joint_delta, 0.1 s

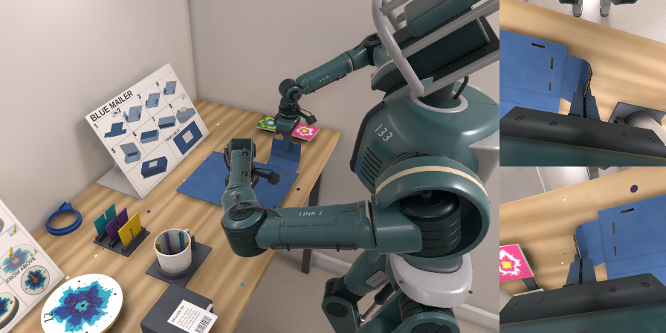R joints 70 83 -92 112 -100 70 -137, 355 -406 68, 0 1 -100, 22 98 1, 2. L joints 73 3 -92 80 74 -84 65, 429 -65 68, 0 -1 -100, 22 98 -1, 2. Torso joints 445. Base. Camera 225 749 869, 18 -77 -61, -98 -22 -1

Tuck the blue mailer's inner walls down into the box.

R499496499503484509512498 L503492495491499490501498 B500500500
